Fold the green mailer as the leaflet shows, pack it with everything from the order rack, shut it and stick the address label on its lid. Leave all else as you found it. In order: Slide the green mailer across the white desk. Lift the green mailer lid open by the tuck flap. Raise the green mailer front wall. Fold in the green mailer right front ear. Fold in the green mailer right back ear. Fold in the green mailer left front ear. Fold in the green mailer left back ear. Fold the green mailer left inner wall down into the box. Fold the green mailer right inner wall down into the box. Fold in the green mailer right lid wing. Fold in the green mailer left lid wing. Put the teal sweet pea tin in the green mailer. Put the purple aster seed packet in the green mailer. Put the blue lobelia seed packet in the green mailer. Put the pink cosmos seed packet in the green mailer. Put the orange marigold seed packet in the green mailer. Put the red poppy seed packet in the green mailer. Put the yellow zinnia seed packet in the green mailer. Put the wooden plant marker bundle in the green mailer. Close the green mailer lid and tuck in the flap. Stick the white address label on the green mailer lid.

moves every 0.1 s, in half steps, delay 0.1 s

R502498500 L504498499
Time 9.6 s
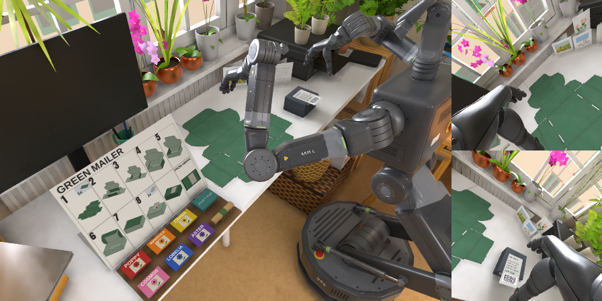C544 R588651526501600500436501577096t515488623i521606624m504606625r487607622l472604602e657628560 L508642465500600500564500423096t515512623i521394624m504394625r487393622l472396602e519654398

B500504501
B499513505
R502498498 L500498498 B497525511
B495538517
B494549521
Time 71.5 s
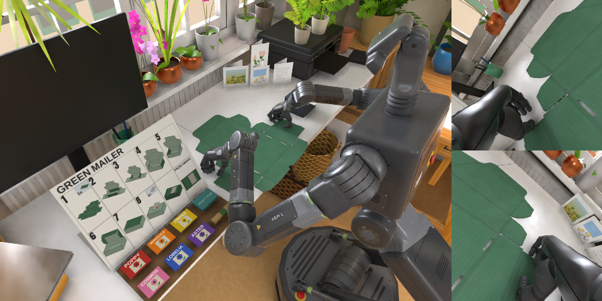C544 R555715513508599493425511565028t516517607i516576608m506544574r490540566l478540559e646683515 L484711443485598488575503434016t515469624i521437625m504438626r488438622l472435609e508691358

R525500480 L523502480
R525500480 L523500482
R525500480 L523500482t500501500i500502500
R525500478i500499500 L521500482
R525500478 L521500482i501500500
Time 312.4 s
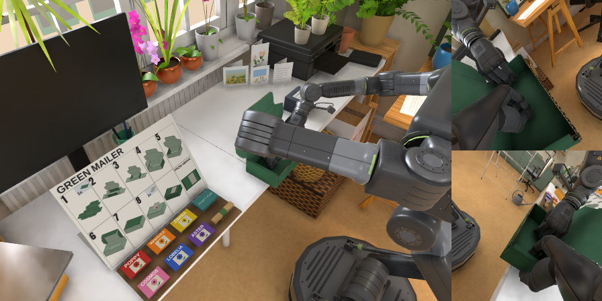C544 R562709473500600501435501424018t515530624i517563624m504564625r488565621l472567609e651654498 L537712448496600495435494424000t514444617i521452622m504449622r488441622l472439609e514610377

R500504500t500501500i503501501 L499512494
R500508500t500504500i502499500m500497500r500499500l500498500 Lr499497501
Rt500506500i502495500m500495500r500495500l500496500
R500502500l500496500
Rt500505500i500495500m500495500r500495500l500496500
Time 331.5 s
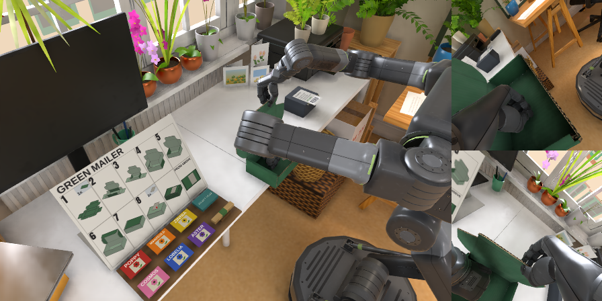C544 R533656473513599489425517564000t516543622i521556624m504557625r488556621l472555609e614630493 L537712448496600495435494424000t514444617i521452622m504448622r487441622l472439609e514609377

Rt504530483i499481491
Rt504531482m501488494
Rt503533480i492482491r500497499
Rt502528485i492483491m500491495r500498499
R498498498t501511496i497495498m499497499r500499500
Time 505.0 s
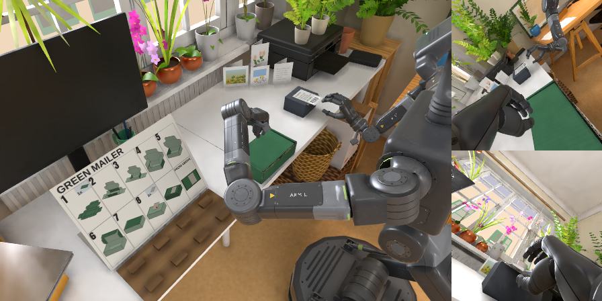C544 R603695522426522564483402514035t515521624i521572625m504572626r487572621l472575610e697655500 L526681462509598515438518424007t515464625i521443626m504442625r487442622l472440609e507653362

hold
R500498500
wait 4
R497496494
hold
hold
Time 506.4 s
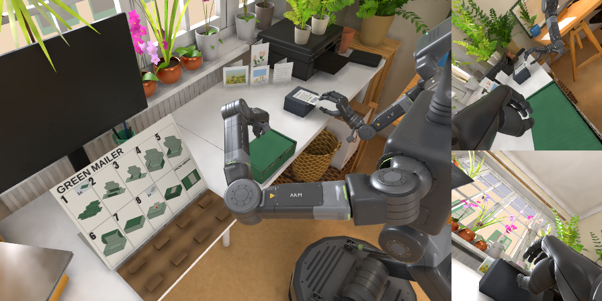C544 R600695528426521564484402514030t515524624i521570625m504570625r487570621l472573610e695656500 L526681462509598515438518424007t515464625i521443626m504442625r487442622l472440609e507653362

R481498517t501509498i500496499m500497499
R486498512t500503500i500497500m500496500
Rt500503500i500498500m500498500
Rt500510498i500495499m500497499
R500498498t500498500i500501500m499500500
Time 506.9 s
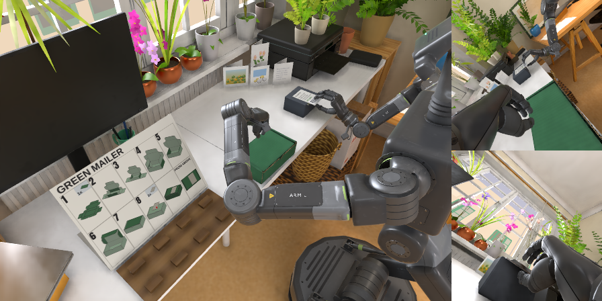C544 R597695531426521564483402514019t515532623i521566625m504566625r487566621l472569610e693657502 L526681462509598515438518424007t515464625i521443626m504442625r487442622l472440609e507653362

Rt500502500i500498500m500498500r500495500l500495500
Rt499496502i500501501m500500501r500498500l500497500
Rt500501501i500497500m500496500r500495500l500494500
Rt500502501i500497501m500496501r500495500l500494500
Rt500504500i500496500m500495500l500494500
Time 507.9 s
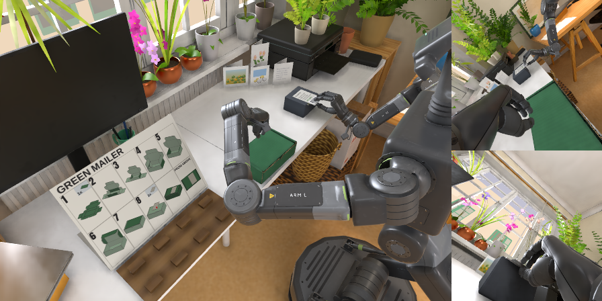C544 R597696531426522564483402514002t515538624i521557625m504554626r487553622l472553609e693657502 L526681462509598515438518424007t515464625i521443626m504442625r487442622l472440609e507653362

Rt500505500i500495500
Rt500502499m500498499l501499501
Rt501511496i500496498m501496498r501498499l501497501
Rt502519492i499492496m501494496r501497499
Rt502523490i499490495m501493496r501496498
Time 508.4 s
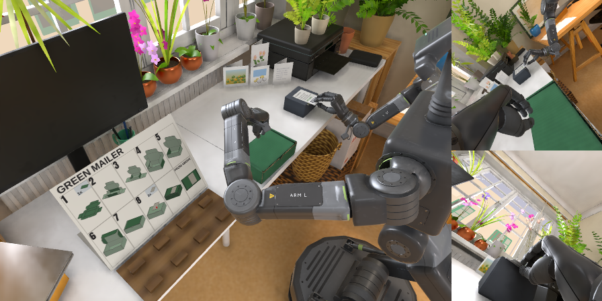C544 R597696531426521564483402514000t516541624i521552625m504553626r488552622l473551610e693657502 L526681462509598515438518424007t515464625i521443626m504442625r487442622l472440609e507653362

hold
Rm500492496
hold
hold
hold
hold
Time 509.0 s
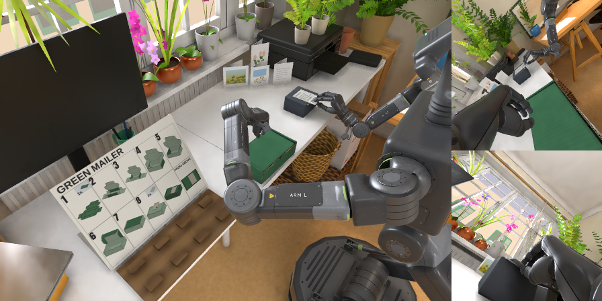C544 R597696531426521564483402513000t515542624i520552625m503552626r488551621l473550610e693657502 L526681462509598515438518424007t515464625i521443626m504442625r487442622l472440609e507653362

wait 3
R501492496
R501486496
R505478493
R507474493
R510466488r500499500
R510460486
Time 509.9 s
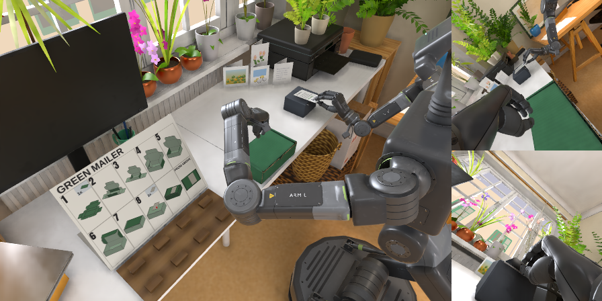C544 R598692530426522564483402514000t515542624i520553625m503551625r488550621l473550610e695654501 L526681462509598515438518424007t515464625i521443626m504442625r487442622l472440609e507653362

R509454480
R504454477
R503466481
hold
hold
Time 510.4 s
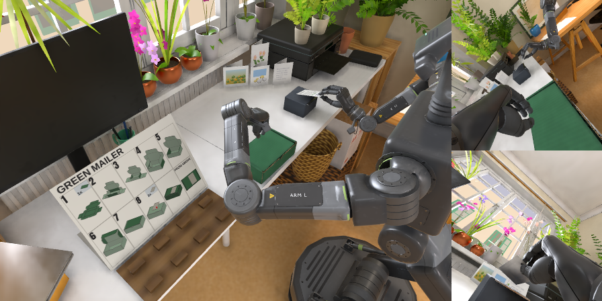C544 R600684526426522564483402514000t516543624i520554625m503551625r488550621l473550610e699649501 L526681462509598515438518424007t515464625i521443626m504442625r487442622l472440609e507653362

hold
R487496480t502519491i500488495
R475492462502500500500
R462490439504498497500
R456488430505498495500
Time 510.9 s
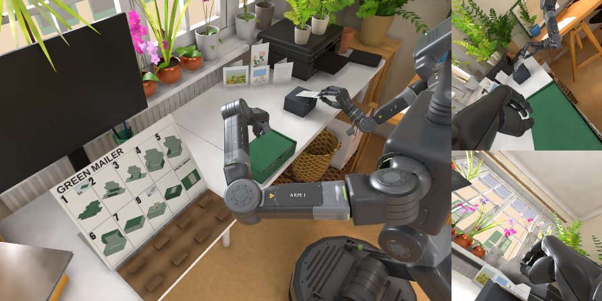C544 R596683521426521564483402513000t516543623i522554625m503551625r488550621l473550610e697652501 L526681462509598515438518424007t515464625i521443626m504442625r487442622l472440609e507653362

R446488420507498495500e463536508
R442488416507498495500
R435490415507498495500
R433494416505498495500
R435498413505498495500
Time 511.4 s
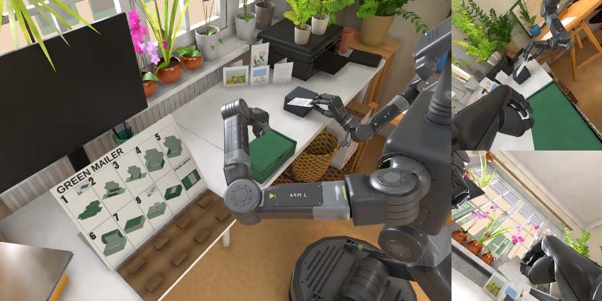C544 R583681504427521564479403508000t516543623i522554625m503551625r488550621l473550610e689660502 L526681462509598515438518424007t515464625i521443626m504442625r487442622l472440609e507653362

R439500413506498497500e430564491
R441502414506498497500
R442504416506498497500
R440504419505500495500e423558476
R438504419505500495500
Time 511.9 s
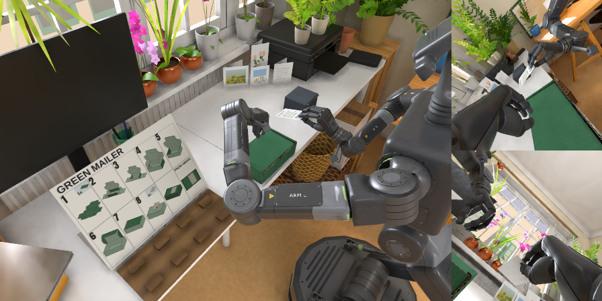C544 R567682482427521565475403503000t516543623i522554625m503551625r488550621l473550610e669678498 L526681462509598515438518424007t515464625i521443626m504442625r487442622l472440609e507653362

R436506419505498495500 L501502504
R436510417503498495500t500519492e417552461 L502506510
R438514419 L503510518
R439516423 L505512519
R446518434 L506514521
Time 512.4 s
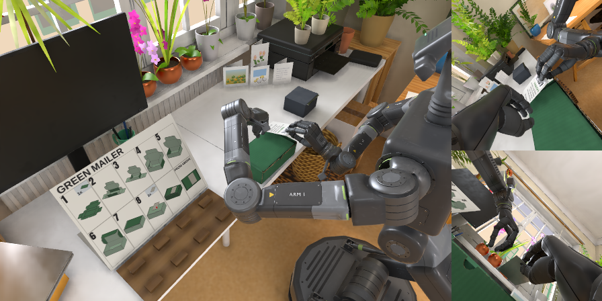C544 R553685465427522565472404501000t516543624i522554625m503551625r488550621l473550610e653688491 L526683465509598515438518424007t515464625i521443626m504442625r487442622l472440609e507654364

R456516444e444524459 L508514521
R467516459 L506512523
R475512470 L506510523
R487508482 L505508519
L504506513
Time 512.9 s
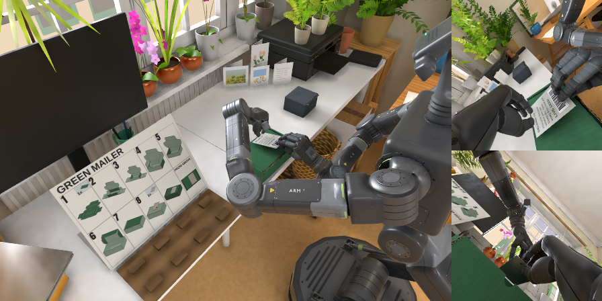C544 R544689454427521565472404501000t516543624i522554625m503551625r488550621l473550610e641695481 L527687470510598515438518424007t515464625i521443626m504442625r487442622l472440609e509655369

hold
R502498500
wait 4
R502498502 L500498500
hold
R502498502
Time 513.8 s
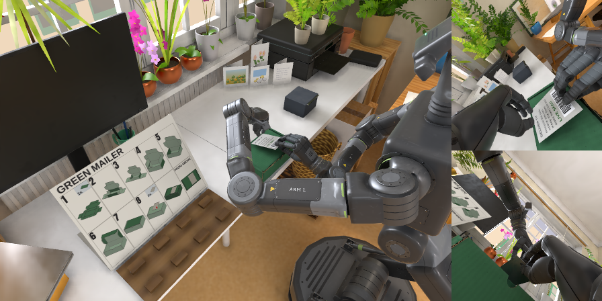C544 R544689454427522565472404501000t516543624i522554625m503551625r488550621l473550610e640695480 L527687471509598515438518424007t515464625i521443626m504442625r487442622l472440609e510655371

L502496498
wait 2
R502498500502502500500 L502500500
R502500500502506500500 L504506497e498496498
R502504500500508500500 L506510497
R502508498 L505510495
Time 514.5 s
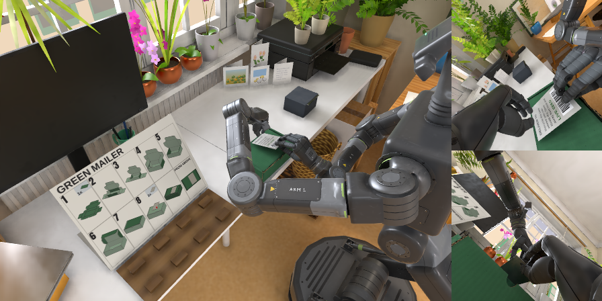C544 R544689454428521566472404501000t516543624i522554625m503551625r488550621l473550610e640695480 L527688471510598515438518424007t515464625i521443626m504442625r487442622l472440609e510655371

R502508500 L505508495
R502506500 L503510495
L504510497
L502512500
L502512500
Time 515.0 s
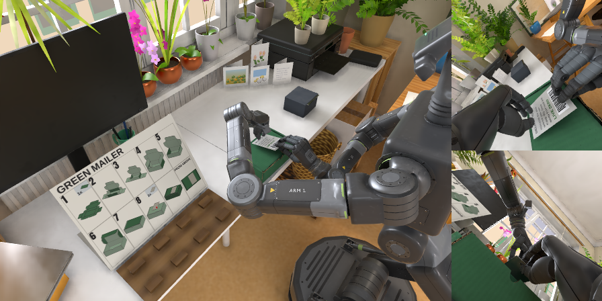C544 R544691454430522568472404502000t516543624i522554625m503551625r488550621l473550610e640696478 L528691470509598515438518424007t515464625i521443626m504442625r487442622l472440609e510656369

L502510500
L502508500
L502508500
Ri498487494m501492496r500499499 L502498500
hold
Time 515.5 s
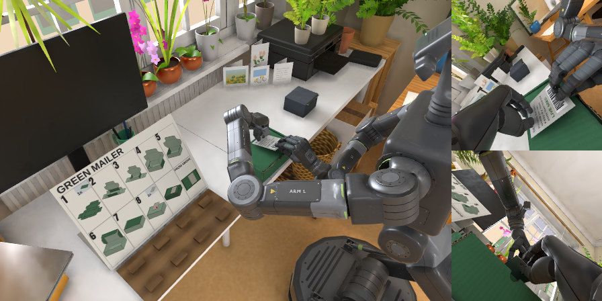C544 R544691454430522568472404502000t516543624i521553625m503551625r488549621l473550610e640696478 L527693470509598516438518424006t514463624i521443626m504442625r487442622l472440609e510657370

L502496500t501501500
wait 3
L502500500
L502502500
L502504500
Rt500514494i500491496m501494497r500500501 L502506500
R500496500t500505498i500497499m501498499r500500501
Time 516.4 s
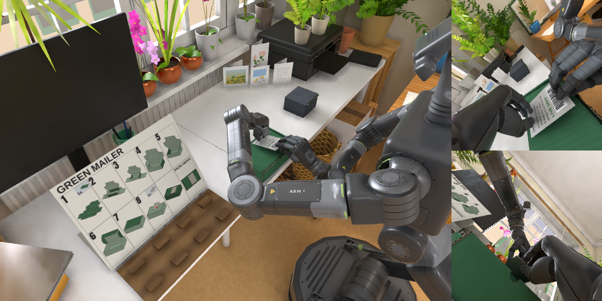C544 R544691454430522568472404502000t516542624i521553625m503551625r488549621l473550610e640696478 L527693471509598516438518424006t515463624i521443626m504442625r487442622l472440609e510657370

R500492500t500499500i500501500m500501500r500501500l500501500
R500490498t500499500i500501500m500502500l500502500
R500490498t500499500i500502500m499502500r500503499l500503500 Lt501502501
R507492493t500499500i500503500m500503500r500503500l500503500 Lt501503501
R514494488t500495500i500506500m500507500r500508500l500505500 L504506497
R523498480t500494499i500504500m500507500r500508501l500507500 L504510499t501504502
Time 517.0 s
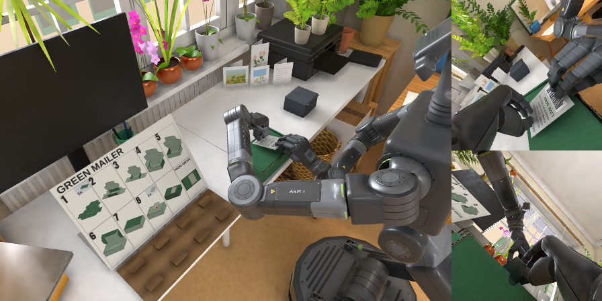C544 R544689454430522568472404502001t515538624i521556625m503553625r488552621l473553610e640696478 L527693471509598516438518424005t514462624i521443626m504442625r487442622l472440609e510657370

R529500477t500495499m500505500r500507501
R535496476t499497499m501502500l500506500 L502512500t501505502
R540494475t499499500l500504500 Lt501504501
R545488476t500501500e518504499 L502510498t500502500
R545488480t500502501
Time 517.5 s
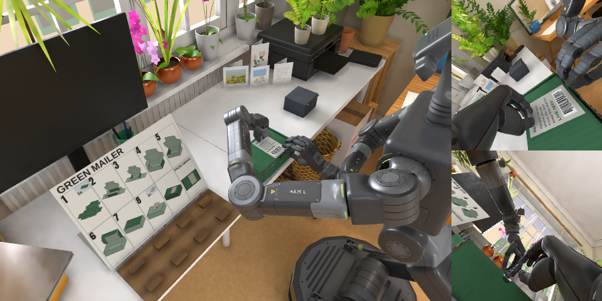C544 R550689448430522568472404502014t515531624i521560625m504560625r488561622l473562610e643698476 L527694471509598516438518424007t516464625i521443626m504442625r487442622l472440609e510658370

R533490489 Lt500502500
L504510499
hold
Ri500501501
hold
R509496505t500497500i500504500m500504500r500504500l500504500 L502504500t500506501i500497500m500497500r500497500l500497500
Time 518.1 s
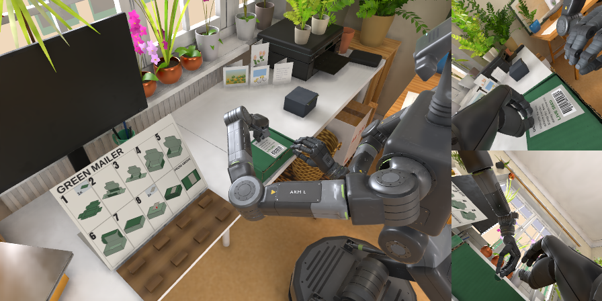C544 R557688446430522568472404502012t515533625i521561626m504560625r488561622l473563610e646699476 L527694470509598516438518424006t515463624i521443626m504442625r487442622l472440609e510658370

R526494512 L502492500t500507501
R547494525t500496500i500504500m500504500r500504500l500504500 L502486500494500501500t500510501i500495500m500495500r500495500l500495500
R560494535t500493500i500506500m500506500r500506500l500506500 L502486500488498504500t500512500i500495499m500495500r500495500l500495500
R564494546498500500500t500495500i500504500m500504500r500504500l500504500e560470545 L504490501481498507500t500505500i500496500r500496500
R562496557494500501500t500493500i500507500m500507500r500507500l500507500 L506496501477500508500t500503500i500493500m500494500r500493500l500494500
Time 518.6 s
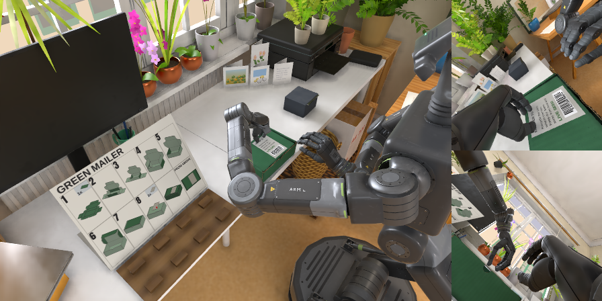C544 R567687452430522567472404502027t515526625i521568625m504568625r488568622l473570610e656696482 L527693470507599509438511422024t515475625i521436625m504436625r487436622l472433609e510655372

R557496564490500504500t500497500i500503500m500503500r500503500l500503500 L504500501481500505500t500501500i500495500r500495500
R557498565488500504500t500493500i500507500m500507500r500507500l500507499 L502506500t500502500i500496500m500496500r500495500l500496500
R557496565488500504500t500497500i500503500m500503500r500503500l500503499e568448542 L504512497t500501500i500498500r500498500
R558496567488502502500t500493500i500507500m500507500r500507500l500507500 L504516497
R555496566488502502500t500497500i500503500m500503500r500502500l500503500 L502516498
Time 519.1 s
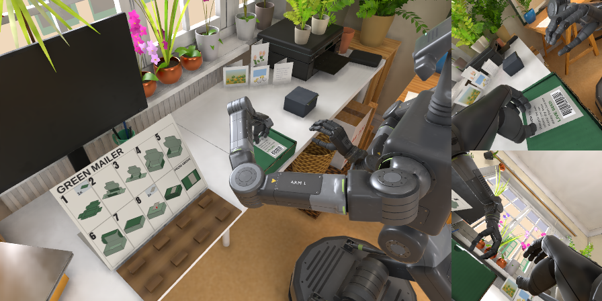C544 R579686466429526565474404510040t515520625i521575625m504575625r488575622l473577609e669687491 L528694470505600500438503422031t515476625i521431625m504430625r487430622l472428609e511653376

R555500564488502502500t500493500i500507500m500507500r500507500l500505500
R551500561490500502500t500497500i500503500m500503500r500503500l500502500 L502504498t500499500i500501500m500501500r500501500l500501500
R545500553492500501500t500494500i500506500m500506500r500506500l500506500 L503492495
R536500545492500501500i500503500m500503500r500503500l500504500e539452514 L514486486t500494500i500505500m500505500r500505500l500505500
R530502534t501495500i500504500m500504500r500504500l500504500 L529484469r500505500l500505500
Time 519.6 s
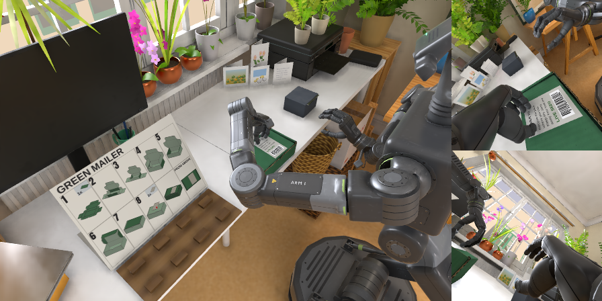C544 R591687481428531563475405518056t514512625i521583625m504583625r488583622l472585609e685673497 L529694470505600500438503422030t515476625i521431625m504431625r487431622l472429609e511653376

R520500521496500503500 L538492459t500494500i500505500m500505500r500505500l500505500e488498462
R511498508 L533504464t500495500i500505500m500505500r500505500l500506500
L521512478t500496500i500505500m500505500r500505500
L509520490t500494498i500503499m500502499
L501514496t500498500i500502500m500502500
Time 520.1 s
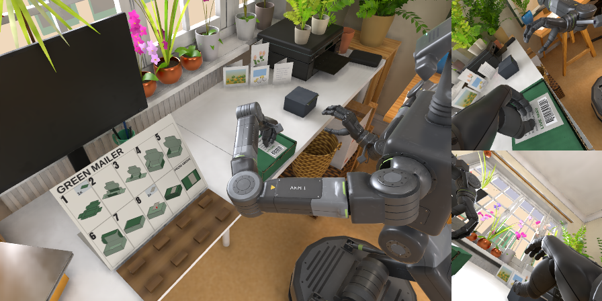C544 R594687485428531562476405520062t515508625i521585625m504585625r488586622l472588609e690667499 L535695464505600500438503422011t515466624i521440625m504440625r487440622l472438609e509654369

Lt500493498i500504499m500502499
L500500498t500495499i500503500m500501500
L502488498t500499500i499500500m500499500r500499500l500499500
L514480489t500508501i500493501m500494501r500494500l500494500
L537480476t499514502i500489501m500490501r500491500l500491500
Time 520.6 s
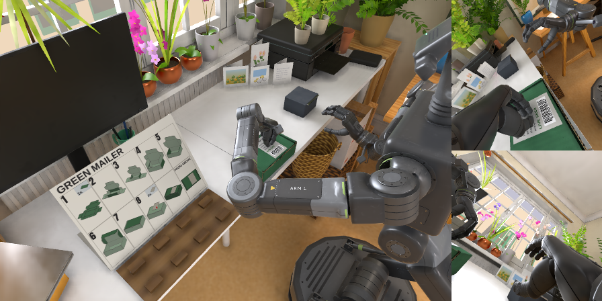C544 R594687485428531562476405521062t515508625i521585625m504585625r488586622l472588609e690667499 L536694463505600500438503422010t516464624i521441625m504439625r487438622l472436609e509654369

L545494468i500491500
L536506474t500506500
L520514485
L509518492
L502514498
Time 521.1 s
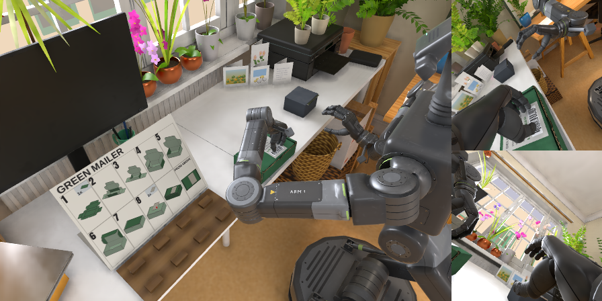C544 R594687485428531562476405520062t515508625i521585625m504585625r488586622l472588609e690667499 L543695458505600500438503422029t515475624i521432625m504431625r487431622l472429609e508655365

hold
L497506496
L495506493
L490506487t499501500
L487506484
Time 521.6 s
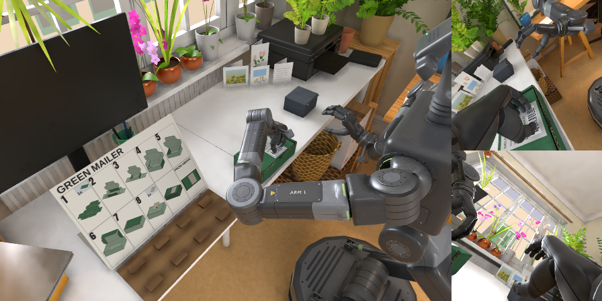C544 R594687485428531562476405520062t515508625i521585625m504585625r488586622l472588609e690667499 L543695458505600501438503422028t516473624i521432625m504430625r487431622l472429609e508656365

L488506486t499503501
Lt499504501
hold
L497506494t499506501m499501500
Lm499502500
Lt499507501
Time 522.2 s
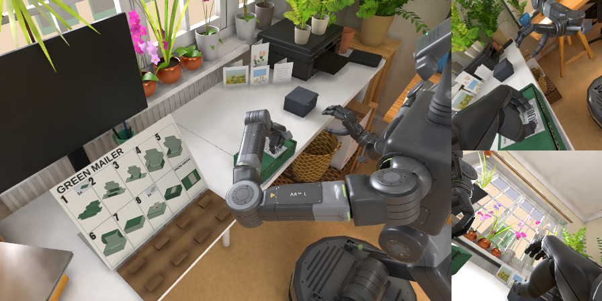C544 R594687485428531562476405520062t515508625i521585625m504585625r488586622l472588609e690667499 L541695457505600501438504422027t515472624i521432625m504430625r487431622l472429609e508656363

hold
R498498498 Lt499508501
R497498496 Lm501500500
Lt499508501
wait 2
L500494498
L500480498t499511501i500496500m500496500r500496500l500496500
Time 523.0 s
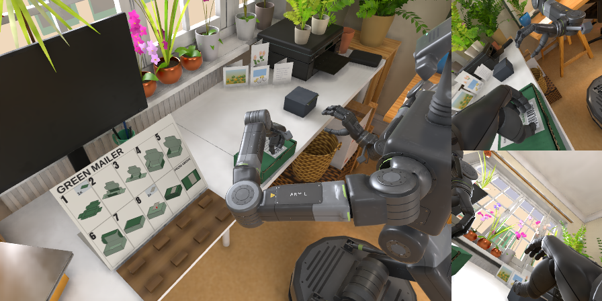C544 R594687484428531562476405520062t515508625i521585625m504585625r488586622l472588609e689667499 L541695456505600500438503422030t515476624i521432625m504432625r487431622l472429609e508656363

L499456492t500510501
R500498498 L493436485t501501500m500496500e488464490
L485430468502492500500t501501499i500494500m500494500r500494500l500494500
L476434453502484500500t500498499i500497500m500496500r500497500l500496500
L467448435502474502500t500504500i500492500m500493500r500492500l500493500
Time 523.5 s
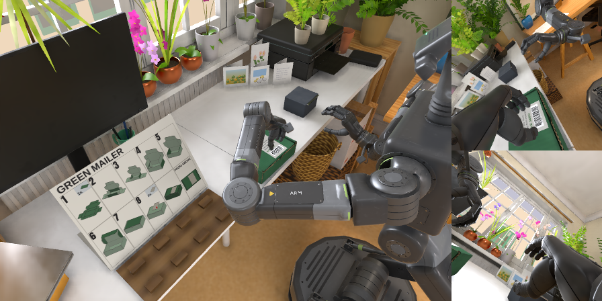C544 R594687485428531562476405520062t515508625i521585625m504585625r488586622l472588609e689667499 L539684453505600501440504420044t515484624i521425625m504425625r487424622l472422610e506650361

L459458422502466502500t500501500i500497500m500497500r500497500l500498500
L455472412502462502500t500507500i500493500m500493500r500493500l501495500
L452478407504462501500t500502500i500499500m500498500r500499500l500498500
L452482405504464501500t500507500i500494500m500494500r500494500l500493500
L452484405504464501500t500502500i500498500m500498500r500498500l500498500
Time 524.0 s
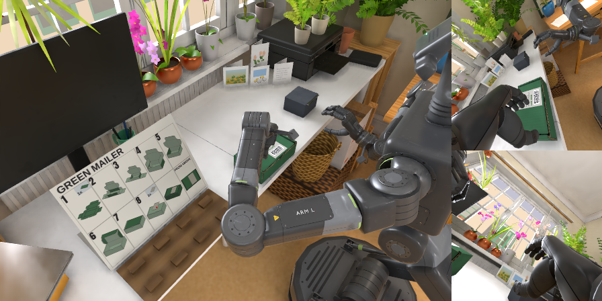C544 R594687484428531562476405520062t515508625i521585625m504585625r488586622l472588609e689667499 L528676432502600506467506406057t515489624i521418625m504417625r487417622l472414610e505644332

L450486405504462499500t500507500i500493500m500493500r500493500l500495499
L448488403504462499500t500502500i500498500m500498500r500498500l500499500
L448490405504462499500t500507500i500493500m500494500r500493500l500492498
L448490407504462499500t500502500i500498500m500498500r500497500l500496499
L449490411504464499500t500507500i500493500m500493500r500493500l500494498
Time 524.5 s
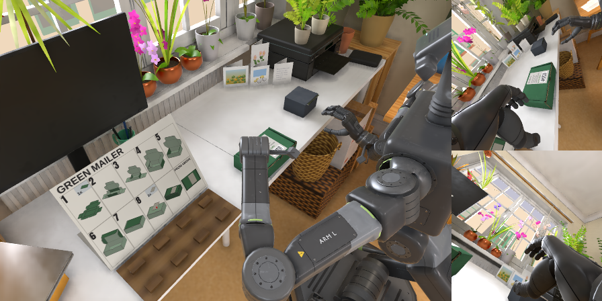C544 R594687484428531562476405520062t515508625i521585625m504585625r488586622l472588609e689667499 L515673409500599510498510401072t515496625i521410625m504410625r487409622l473408608e516637303

L450490417504466501500t500503500i500498500m500497500r500498500l500497499
L456494428504470501500t500505500i500496500m500495500r501496500l500496498
L462498441504476499500i500497500
L468500455502482500500
L474500468500486500500r500499500
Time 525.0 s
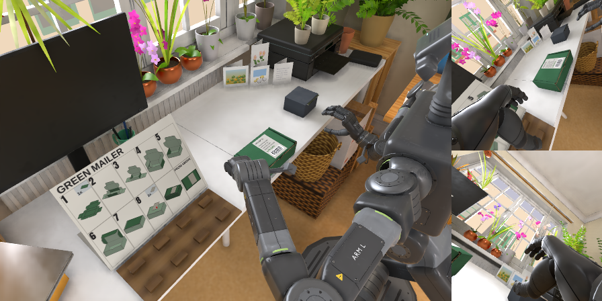C544 R594687484428531562476405520062t515508625i521585625m504585625r488586622l472588609e689667499 L505672393497599513521514403083t514502625i521404626m504404625r488404622l473407608e529629287

L485498482500492500500
L493500493500496500500
hold
hold
hold
hold
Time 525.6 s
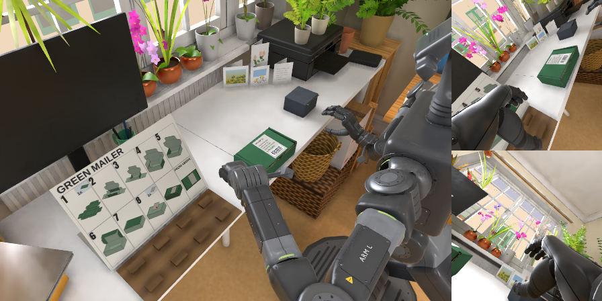C544 R594687484428531562476405520062t515508625i521585625m504585625r488586622l472588609e689667499 L503672390497599513525514404083t514502625i521404626m504404625r488404622l473407608e531627286

hold
L501500504
hold
hold
hold
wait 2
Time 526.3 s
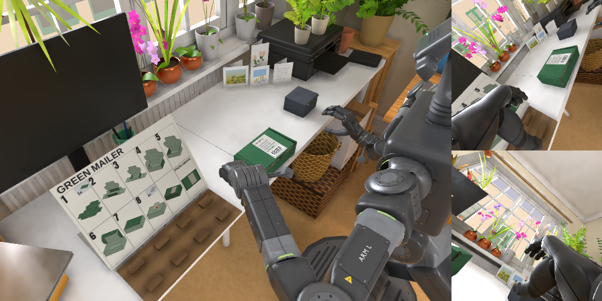C544 R594687484428531562476405520062t515508625i521585625m504585625r488586622l472588609e689667499 L503672390497599513525514404083t514502625i521404626m504404625r488404622l473407608e531628286

hold
hold
hold
hold
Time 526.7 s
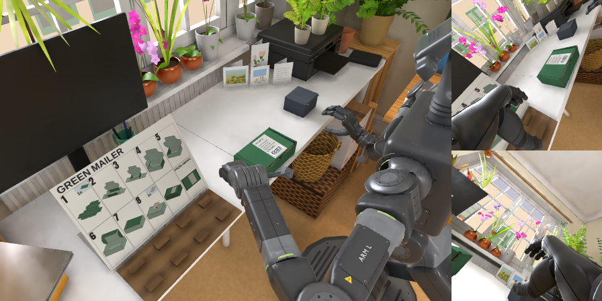C544 R594687484428531562476405520062t515508625i521585625m504585625r488586622l472588609e689667499 L503672390497599513525514404083t514502625i521404626m504404625r488404622l473407608e531628286

hold
hold
hold
hold
hold
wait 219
done
